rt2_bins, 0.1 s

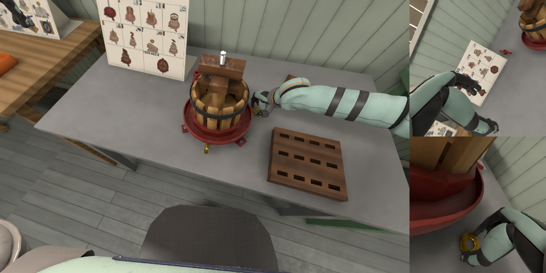R 580 -166 13, 2 1 -100, 91 41 2, 22, tips 13 12 104, 13 57 105, 5 37 57. L 441 384 366, 8 18 -98, -93 38 0, 60, tips 12 -3 105, 20 -76 106, 6 -75 106. Base. Camera 183 7 500, 46 5 -88, 7 -100 -2

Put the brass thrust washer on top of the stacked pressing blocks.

0 128 129 130 128 128 128 231 128 125 128 128 130 128 128 128 129 128 128 128 128 128 128 63 128 128 128 128 128 128 128 128 128 128 128 128
